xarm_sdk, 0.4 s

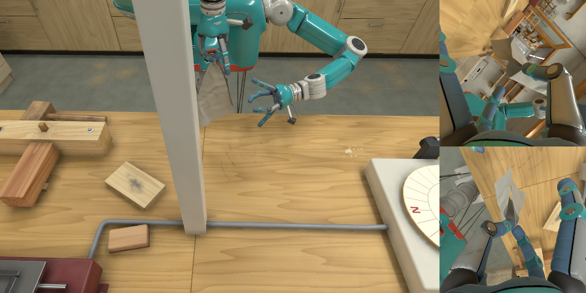R 426 47 1217, 0 0 -100, 49 -87 0, 0, tips 0 -5 123, 75 0 122, 0 7 123, -84 0 118. L 402 176 1026, 26 -95 -17, 97 25 8, 37, tips 0 25 123, 96 0 109, 0 -25 123, -95 0 110. Camera 1118 84 1642, -65 -2 -76, -3 100 0
right.set_servo_cartesian([426.3, 47.1, 1216.9, 179.9, 0.1, 29.4])
right.set_gripper_position(0)
right.move_thumb(0.0, -5.2, 123.4)
right.move_index(75.1, 0.0, 121.9)
right.move_middle(0.0, 6.9, 122.7)
right.move_ring(-83.7, 0.0, 118.4)
left.set_servo_cartesian([402.0, 175.6, 1026.0, 156.0, 79.1, 80.7])
left.set_gripper_position(248)
left.move_thumb(0.0, 25.0, 123.1)
left.move_index(96.1, 0.0, 108.6)
left.move_middle(0.0, -25.2, 123.3)
left.move_ring(-94.6, 0.0, 110.1)

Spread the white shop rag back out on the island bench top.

right.set_servo_cartesian([426.5, 47.1, 1216.9, 179.9, 0.1, 29.4])
right.move_thumb(0.0, 9.2, 114.0)
right.move_index(75.6, 0.0, 121.5)
right.move_middle(0.0, -12.6, 109.8)
right.move_ring(-84.1, 0.0, 118.1)
left.set_servo_cartesian([416.3, 124.1, 1020.9, 112.1, 77.0, 38.9])
left.set_gripper_position(187)
left.move_thumb(0.0, 20.6, 122.1)
left.move_index(95.5, 0.0, 108.9)
left.move_middle(0.0, -19.2, 121.7)
left.move_ring(-96.1, 0.0, 108.6)
